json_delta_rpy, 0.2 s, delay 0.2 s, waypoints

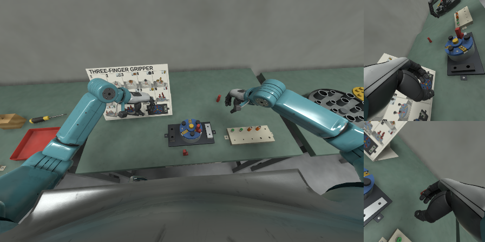R 453 -276 175, 0 -1 -100, 99 10 0, 30, tips 15 24 124, 24 69 126, 7 70 126. L 466 139 171, 0 0 -100, -65 76 0, 30, tips 15 -24 124, 24 -70 125, 6 -69 125. Base. Camera 96 -5 651, 53 -4 -85, -8 -100 0

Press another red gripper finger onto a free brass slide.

{"right": {"position": {"x": 8.6, "y": -18.7, "z": 2.0}, "rotation": {"roll": 0.2, "pitch": -0.1, "yaw": 3.9}, "thumb": {"thumb_x": 0.0, "thumb_y": -0.1, "thumb_z": 0.0}, "index": {"index_x": 0.0, "index_y": 0.1, "index_z": 0.0}, "middle": {"middle_x": 0.0, "middle_y": -0.6, "middle_z": 0.0}}, "left": {"position": {"x": 0.3, "y": -0.1, "z": 0.2}, "rotation": {"roll": -0.4, "pitch": -0.3, "yaw": 0.0}, "thumb": {"thumb_x": -0.1, "thumb_y": 0.2, "thumb_z": 0.1}, "index": {"index_x": -0.2, "index_y": 0.4, "index_z": 0.6}, "middle": {"middle_x": 0.0, "middle_y": -0.6, "middle_z": 0.4}}, "base": {"forward": -0.2, "left": 0.3, "turn_left": 0.0}}
